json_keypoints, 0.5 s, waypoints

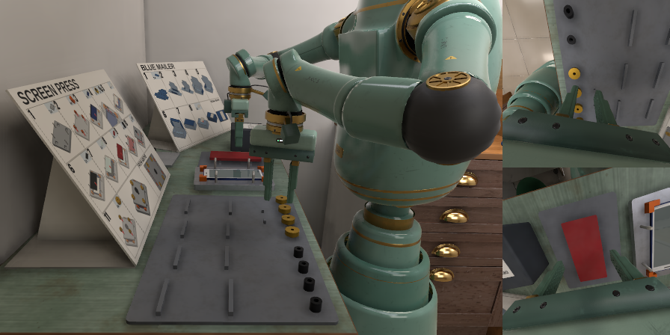R 399 -201 71, 0 0 -100, 0 100 0, 85. L 333 247 78, 0 0 -100, 96 -26 0, 30. Base. Camera 429 876 334, -6 -95 -31, -100 5 5
{"right": {"points": [399.0, -200.7, 190.7, 398.8, -253.7, 70.9, 398.8, -148.7, 70.5]}, "left": {"points": [332.5, 247.4, 198.2, 356.9, 240.7, 78.2, 308.3, 253.9, 78.2]}, "base": [0.0, 0.0, 0.000]}

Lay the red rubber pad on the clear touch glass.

{"right": {"points": [399.3, -199.7, 168.9, 399.4, -252.7, 49.1, 399.5, -147.7, 48.7]}, "left": {"points": [310.4, 327.1, 178.8, 335.2, 327.0, 58.8, 285.8, 327.0, 58.8]}, "base": [0.1, 0.0, 0.000]}
